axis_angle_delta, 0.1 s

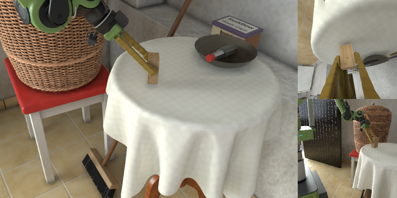R 612 552 783, 70 11 -71, -16 99 -1, 44. Camera 708 -181 1221, -10 79 -60, 99 16 5

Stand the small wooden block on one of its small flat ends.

position: 0.0 0.0 -1.3; rotation: -0.18 -0.98 0.01 0.5; gripper: 3.2
